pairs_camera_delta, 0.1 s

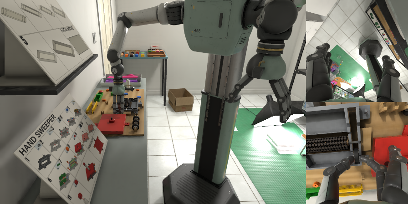R -208 26 1258, 0 92 38, 3 38 -92, 12, tips 0 -16 145, 23 82 144, 0 14 146, -23 81 145. L 295 11 570, 0 91 41, -72 -29 63, 126, tips 0 76 145, 23 -74 147, 0 -74 147, -23 -74 147. Base. Camera 1400, 0 -91 -41

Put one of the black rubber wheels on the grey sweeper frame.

R: position x=+0 y=+0 z=+0 grip=+12 thumb thumb_x=+0 thumb_y=-6 thumb_z=+0 index index_x=+0 index_y=+12 index_z=-8 middle middle_x=+0 middle_y=+6 middle_z=+0 ring ring_x=+0 ring_y=+12 ring_z=-8 | L: position x=+0 y=+0 z=+0 | base forward=+0 left=+0 turn_left=+0.0
